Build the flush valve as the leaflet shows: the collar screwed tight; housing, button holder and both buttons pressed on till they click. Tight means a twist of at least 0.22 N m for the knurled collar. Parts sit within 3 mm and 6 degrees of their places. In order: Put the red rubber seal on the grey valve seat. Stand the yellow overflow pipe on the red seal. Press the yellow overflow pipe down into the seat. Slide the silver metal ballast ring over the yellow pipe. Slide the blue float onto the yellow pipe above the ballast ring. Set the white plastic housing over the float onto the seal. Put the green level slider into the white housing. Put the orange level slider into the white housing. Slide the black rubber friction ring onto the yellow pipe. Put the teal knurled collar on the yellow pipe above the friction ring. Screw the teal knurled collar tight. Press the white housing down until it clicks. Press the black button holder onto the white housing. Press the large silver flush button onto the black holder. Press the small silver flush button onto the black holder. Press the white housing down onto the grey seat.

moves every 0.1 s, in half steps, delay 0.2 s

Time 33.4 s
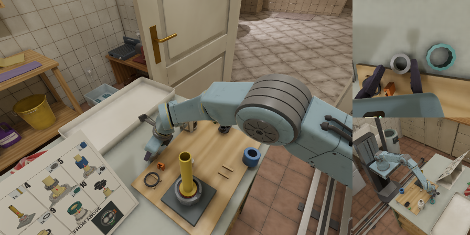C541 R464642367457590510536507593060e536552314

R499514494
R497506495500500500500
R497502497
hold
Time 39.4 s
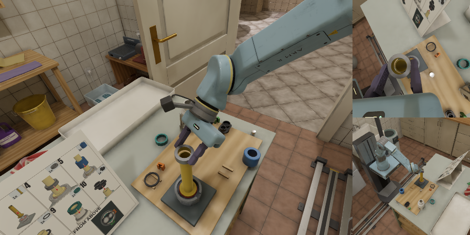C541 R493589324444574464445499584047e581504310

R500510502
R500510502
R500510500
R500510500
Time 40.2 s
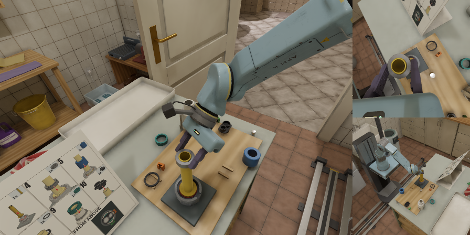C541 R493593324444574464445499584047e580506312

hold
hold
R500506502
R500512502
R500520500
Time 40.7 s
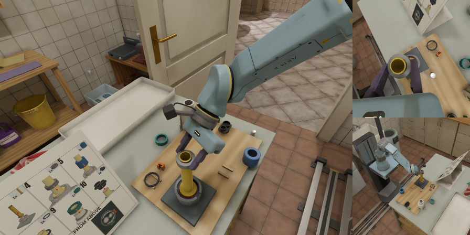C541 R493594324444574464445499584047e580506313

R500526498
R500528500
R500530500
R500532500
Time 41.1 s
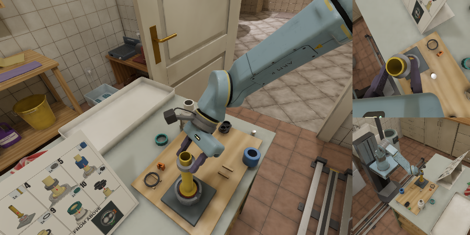C541 R493598324444574464445499584047e578508315

R498532500
R498534499
R500534498
R502534500
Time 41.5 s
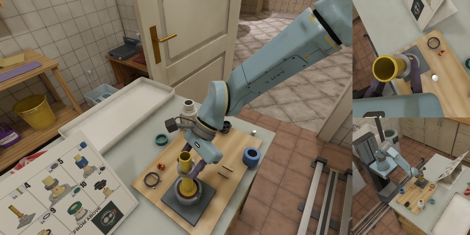C541 R493604324444574464445499584047e576512319

R502536500
R502536500
R501534498e500524525
R500532498
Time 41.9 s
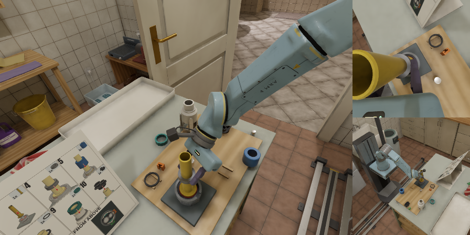C541 R493613324444574464445499584047e575516323

R499532502
R500532502
R500532502
R500526500
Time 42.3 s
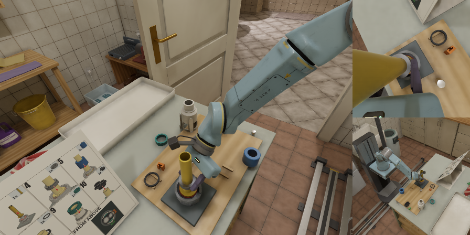C541 R493621324444574464445499584047e574521328

R500520500
R500514500
R500510500
hold
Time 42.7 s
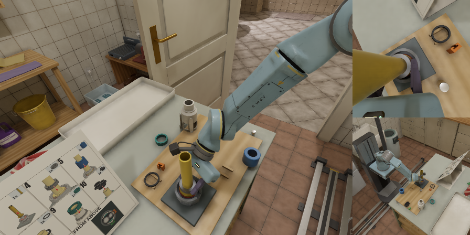C541 R493626324444574464445499584047e573526331

R500502500
hold
hold
R500500500502500501522
hold
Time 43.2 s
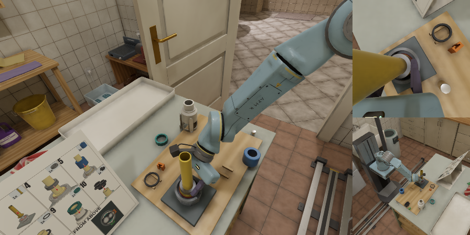C541 R493628324444574464445499584047e572527332

hold
hold
hold
hold
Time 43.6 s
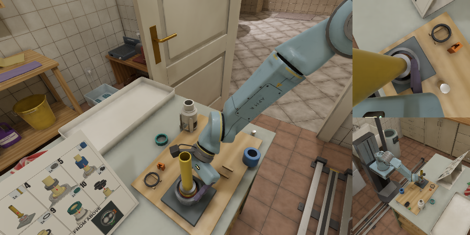C541 R493628324443574465445498584063e573527332

hold
R498500500
R498498500
R499498502
R500494506
R505486513
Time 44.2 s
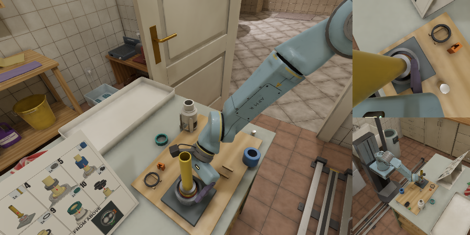C541 R493628324443574465445498584069e573527332

R517476516
R530462521
R535454522
R524470514
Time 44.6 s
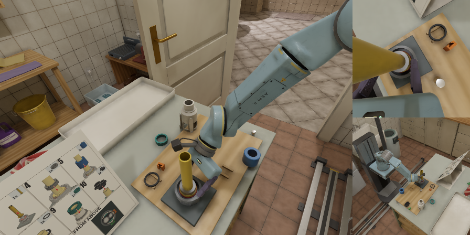C541 R495624327443574465445498584069e574525331

hold
hold
hold
R525488518
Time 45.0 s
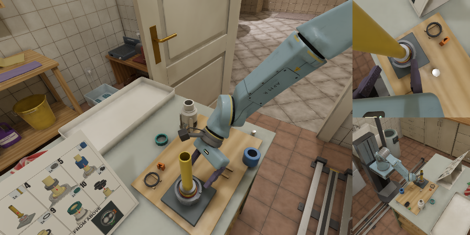C541 R499619329443574465445498584069e579519329

R553478536
R569484542
R571500538
R573506537498500499500
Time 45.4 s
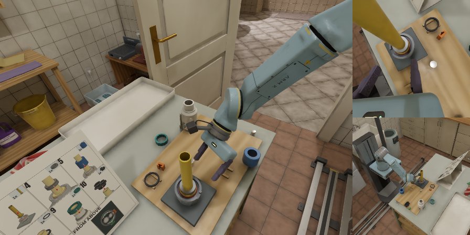C541 R507616335443574465445498584069e583517329

R578504538
R578508538
R577512542e551504520
R575512545e549508521
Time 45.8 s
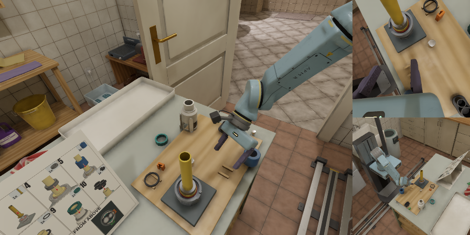C541 R523617343443574464445499584069e593515332

R571512544e542508518
R564516540e535512518
R553524532
R536534522
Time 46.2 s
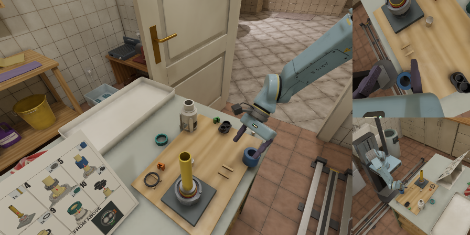C541 R540619352443574464445499584069e604517336

R521542511
R512538505
R507528504
R503514503
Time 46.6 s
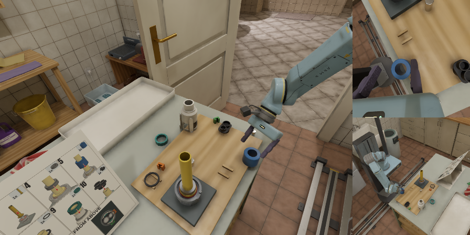C541 R547627356443574464445499584069e608522341

hold
hold
R500506500
R502514500
R502522500
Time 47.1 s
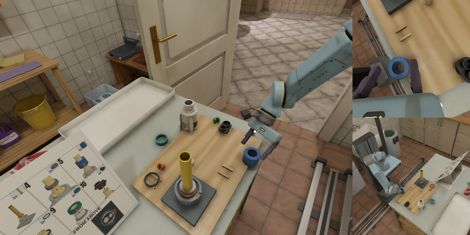C541 R547630357443574464445499584069e608524343

R502526500500500498500
R502526501
R502528501
R502526501
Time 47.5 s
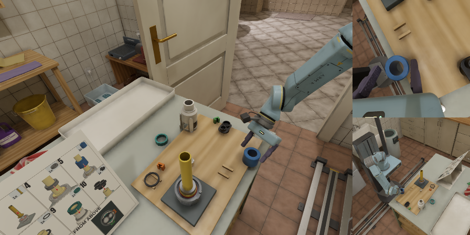C541 R548634357444574464445500584069e608527345

R501520498
R503510495
R502504493
hold
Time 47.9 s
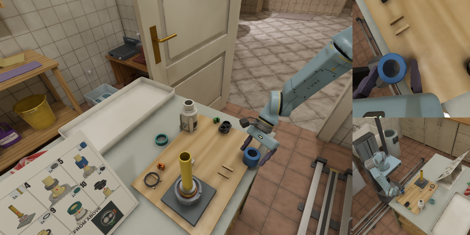C541 R548639357444575464445500584069e608531348

hold
hold
R500500500498500500460
R500500500498500500460
R500500500500500500460
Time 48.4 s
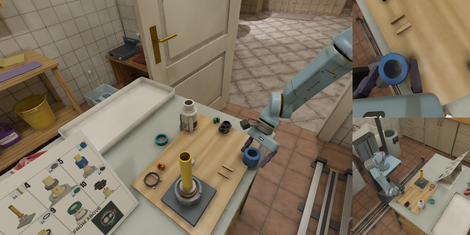C541 R548640356444575464445500584069e608531348

R500500500502500500460
R500500500500500500490
R500500500500500500490
R500500500500500500490
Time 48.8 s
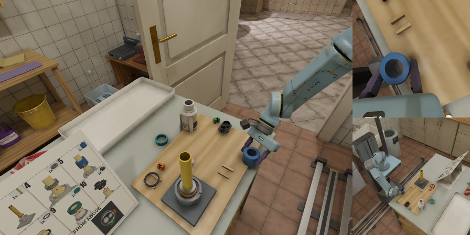C541 R548640356444574463445500584054e608532348

R500500500
hold
hold
R501500498
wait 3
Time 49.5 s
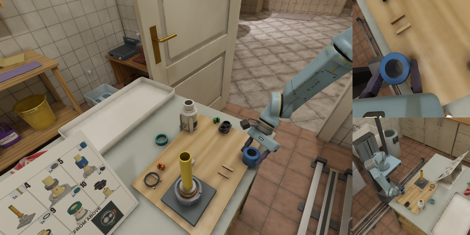C541 R548640356444574463445500584054e608532348

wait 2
R500486500
R500468500
R498452500
R496440499
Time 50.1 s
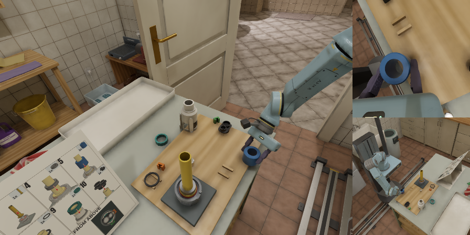C541 R549638356444574464445500584054e609531347

R488428495
R481426488e495450458
R464430480e489456457
R452436475e479460458
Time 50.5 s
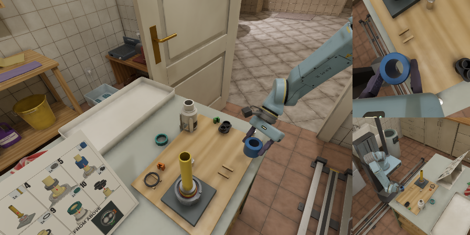C541 R547624355444574464445500584054e608521340

R446440473e473464459
R444442473e474468461
R446444473
R443440469
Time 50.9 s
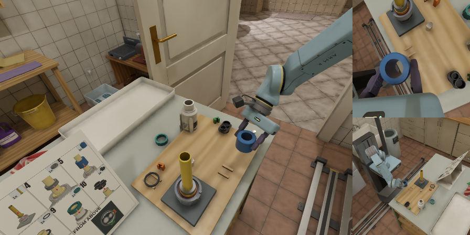C541 R537610350444575464445500584054e604512331

R442438467
R440438466
R442440467
R445442469
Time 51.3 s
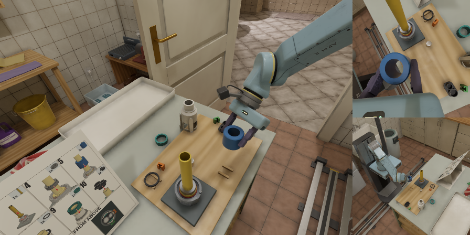C541 R526599344444574464445500584054e598505321

R443442469
R440444468
R440456466
R437468464
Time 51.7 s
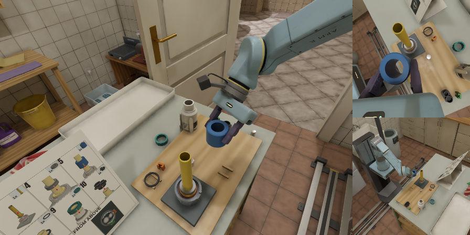C541 R513585337444575464445500584054e593501313

R435480463
R439494464
R456508472
R475522484
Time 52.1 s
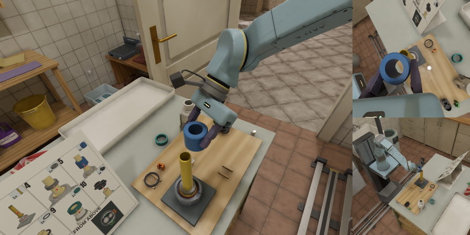C541 R497578327444574463445500584054e587500308

R488526495
R494524500e496512516
R500514500
hold
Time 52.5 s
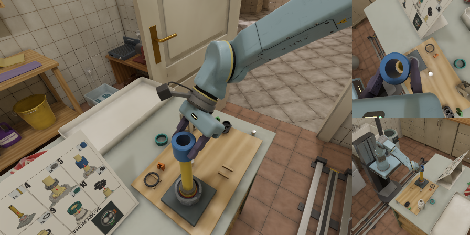C541 R492582324444574463445500584054e582502308

hold
hold
hold
R500502500
R498506500502500501500
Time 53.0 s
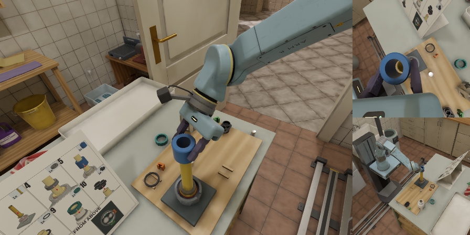C541 R492583324444574463445500584054e582503310

R498508499504500501500
R501510496
R501510498
R500510500
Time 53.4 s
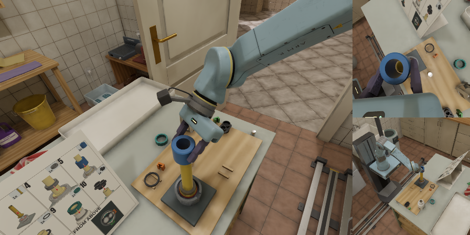C541 R492585324444575465445498584054e582503310

R500510500
R500510498
R500510498
R500512498
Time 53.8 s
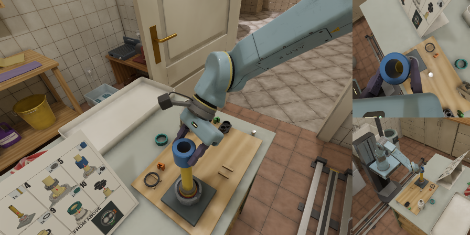C541 R492587324444575465445498584054e582504311

R500512500
R500512500
R500512500
R500510498
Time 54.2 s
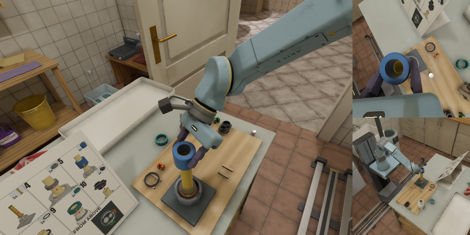C541 R492589324444575465445498584054e581505312

R498506499
hold
R500502500
hold
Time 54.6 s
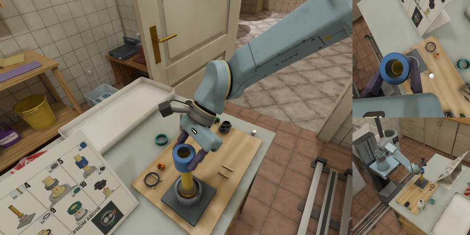C541 R492591323444575465445498584054e580506312

hold
R500504502
R500512502
R500518502
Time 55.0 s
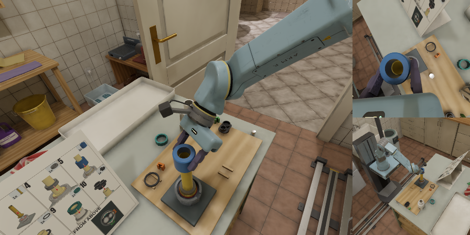C541 R492592323444575465445498584054e580506313

R500524502
R502528500
R500532500
R498534500
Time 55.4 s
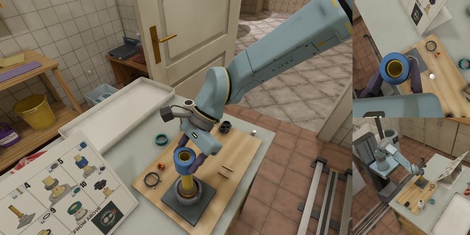C541 R492595324444575465445498584054e579507315

R498536500
R498536500
R498534500
R500534500
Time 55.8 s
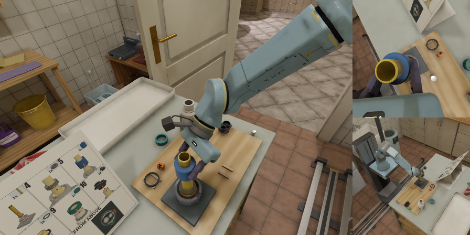C541 R492603324444575465445498584054e577511318

R501534498
R501532498
R501532498
R502532500
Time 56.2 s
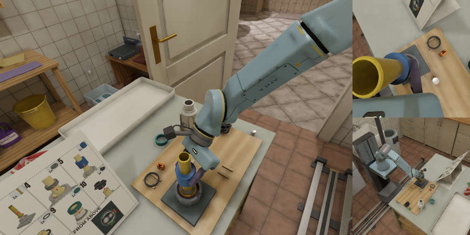C541 R492610324444575465445498584054e576515322

R502532500
R500526500
R500522500
R500516502
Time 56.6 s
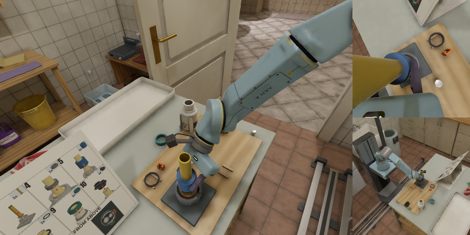C541 R492618324444575465445498584054e574519326

R500512502
R500506500
hold
hold
